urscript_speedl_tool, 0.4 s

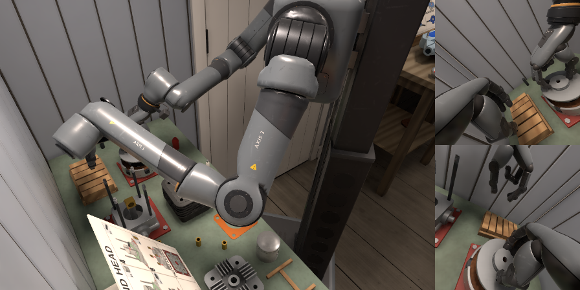R -264 645 735, -2 100 -1, -98 -2 -21, 39, tips 16 18 124, 26 75 125, 6 72 124, -14 43 56. L -354 584 613, -9 99 14, 56 17 -81, 30, tips 17 -24 123, 26 -70 125, 6 -70 124, -13 -40 67. Base. Camera 743, -1 66 75, 100 2 0

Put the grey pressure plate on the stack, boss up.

speedl(in_tool([0.002, -0.002, 0.022, 0.02, 0.01, 0.00]), a=5) # right
rq_move(190) # right
set_thumb([0.002, 0.001, 0.000]) # right
set_index([0.000, 0.000, 0.000]) # right
set_middle([0.000, 0.000, 0.000]) # right
set_ring([0.000, 0.000, 0.000]) # right
speedl(in_tool([0.000, 0.000, 0.000, 0.00, 0.00, 0.00]), a=5) # left
rq_move(176) # left
set_thumb([0.000, 0.000, 0.000]) # left
set_index([0.000, 0.000, 0.000]) # left
set_middle([0.000, 0.000, 0.000]) # left
set_ring([0.000, 0.000, 0.000]) # left
set_base([0.000, 0.000, 0.000])
